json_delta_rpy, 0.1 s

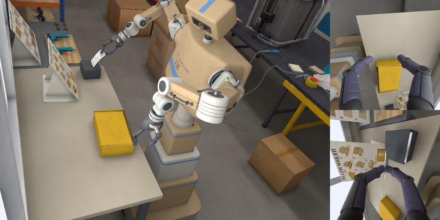R 351 -560 986, 72 2 -70, -69 -2 -72, 0, tips 0 -7 145, 0 6 145. L 361 270 1036, 18 0 -98, 98 0 18, 59, tips 0 38 146, 0 -38 147. Base. Camera 772 1043 1942, -41 -67 -62, -91 36 21

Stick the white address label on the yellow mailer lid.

{"right": {"position": {"x": 7.6, "y": 19.8, "z": 6.5}, "rotation": {"roll": -0.1, "pitch": 0.5, "yaw": 0.0}}}
